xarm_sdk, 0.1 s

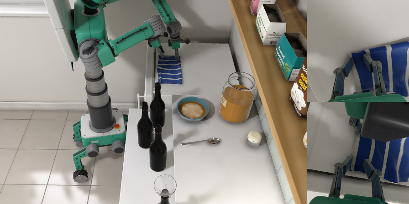R 465 108 94, 43 -8 -90, -20 -98 0, 31. L 559 85 80, 13 -3 -99, -20 -98 0, 30. Base. Camera 95 -1565 1324, 13 70 -70, 98 -18 0
right.set_servo_cartesian([464.9, 108.2, 93.9, -179.8, -26.0, -11.5])
right.set_gripper_position(227)
left.set_servo_cartesian([559.2, 84.8, 80.3, 179.8, -7.7, -11.5])
left.set_gripper_position(221)
base.move(0.0, 0.0, 0.0)

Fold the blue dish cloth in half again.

right.set_servo_cartesian([466.8, 100.7, 91.4, -179.8, -25.9, -11.4])
left.set_servo_cartesian([559.2, 85.3, 77.6, 179.7, -7.8, -11.5])
left.set_gripper_position(224)
base.move(0.0, -0.1, 0.0)
